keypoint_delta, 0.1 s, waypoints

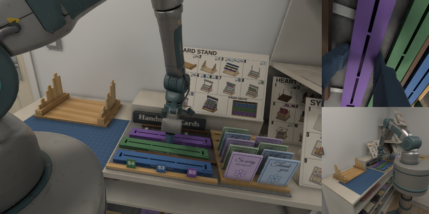R 72 458 610, -1 100 -8, -12 -8 -99, 52. Base. Camera 478, 4 45 89, 100 -8 0

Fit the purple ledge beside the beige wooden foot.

R500500500499499489502501512 B500499500
